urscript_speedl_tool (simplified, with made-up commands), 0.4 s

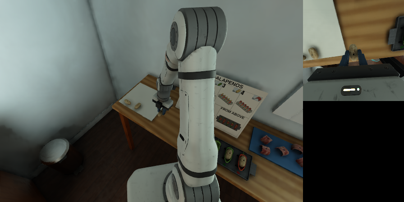R 62 655 494, -1 100 0, 77 1 -63, 26. Base. Head -9 48. Camera 1568, 0 75 66, 100 0 0

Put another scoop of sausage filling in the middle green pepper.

speedl(in_tool([0.031, 0.276, -0.001, -0.01, -0.01, -0.06]), a=5)
rq_move(204)
set_base([0.000, 0.000, 0.000])
set_head([0.00, 0.00])
